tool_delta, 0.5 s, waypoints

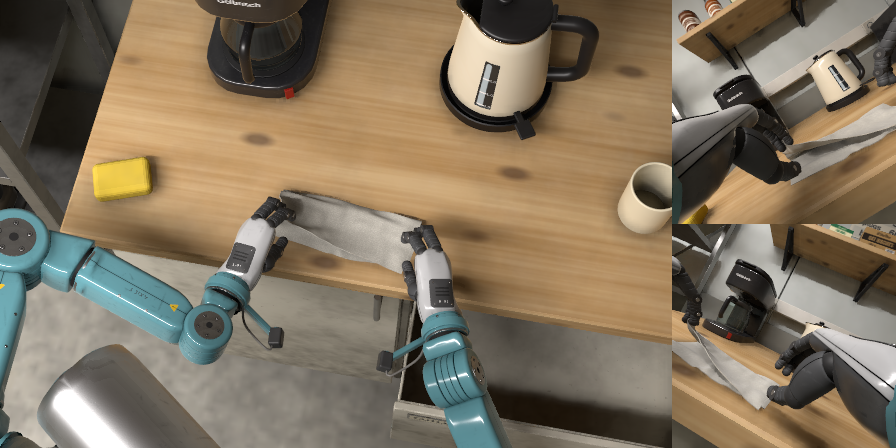R 75 1397 534, -26 71 65, 13 -64 75, 27, tips 15 26 124, 24 67 125, 6 68 125. L -114 1398 575, 35 74 57, -14 64 -75, 26, tips 15 -26 124, 24 -67 126, 7 -67 125. Camera 2344, -2 92 38, 100 2 0

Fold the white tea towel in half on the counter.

R500500485500500500500t500499500i500500500m500501500 L499500487500500500499t500500500i500499500m500500500
